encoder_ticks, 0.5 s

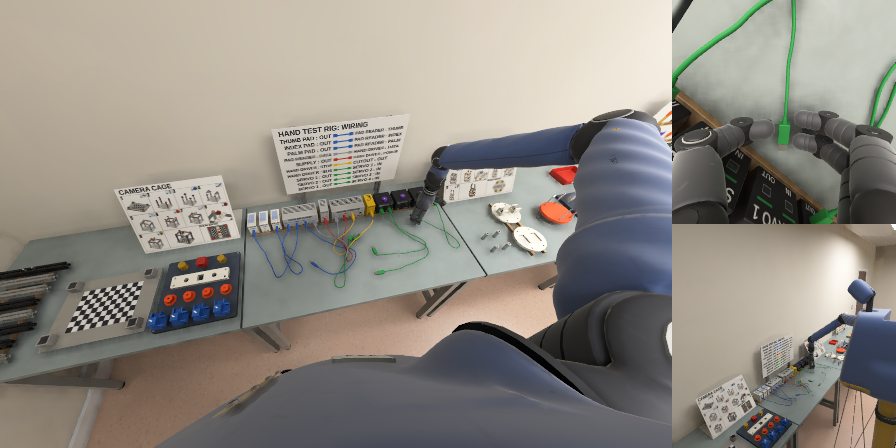R joints 84 54 -122 78 -52 3 -18, 755 -580 12, 0 0 -100, -69 72 0, 21, tips 0 -23 159, 15 21 161, -15 22 161. Torso joints 887. Base. Head -12 52. Camera 131 -25 895, 60 -12 -79, -21 -98 0
2998,2663,659,2936,1451,2082,1847,21,0,-23,159,15,21,161,-15,22,161,887,0,0,2048,1912,2639

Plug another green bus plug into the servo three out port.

2994,2662,659,2935,1455,2080,1848,21,0,-22,159,15,21,160,-15,21,160,887,0,0,2048,1912,2639
